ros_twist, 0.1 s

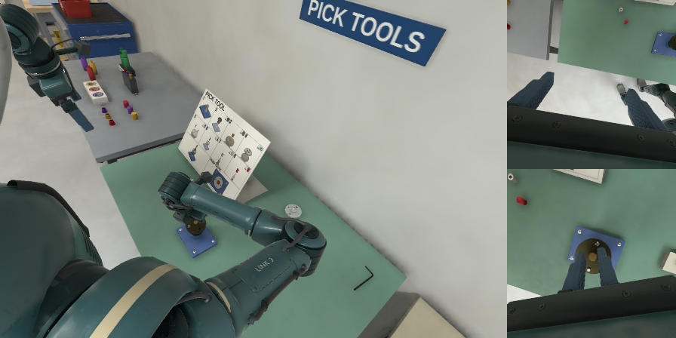R 412 -58 112, 34 0 -94, -2 -100 -1, 20. L 404 254 379, 30 2 -95, -54 -82 -19, 110. Base. Camera 29 -320 747, 71 20 -68, 37 -92 11

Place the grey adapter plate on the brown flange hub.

right_twist: {linear: {x: 0.140, y: -0.163, z: 0.041}, angular: {x: 0.01, y: -0.09, z: 0.07}}
right_gripper: {position: 0.042}
left_twist: {linear: {x: 0.000, y: 0.000, z: 0.000}, angular: {x: 0.00, y: 0.00, z: 0.00}}
left_gripper: {position: 0.110}
cmd_vel: {linear: {x: 0.000, y: 0.000}, angular: {z: 0.00}}
